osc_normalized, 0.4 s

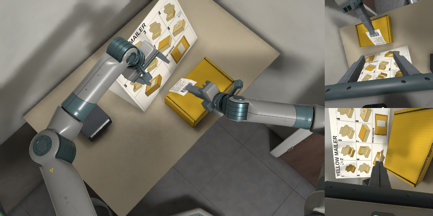R 671 -135 1006, 65 40 -65, -55 -34 -76, 0. L 722 -21 1129, 7 -39 -92, -47 80 -37, 90. Base. Camera 189 87 2368, 30 -7 -95, -26 -96 -1

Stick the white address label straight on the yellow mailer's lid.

[0.084, -0.325, -0.004, 0.000, 0.000, 0.000, 1.00, 0.000, -0.003, 0.000, 0.000, 0.000, 0.000, -0.40, 0.000, 0.000, 0.000]
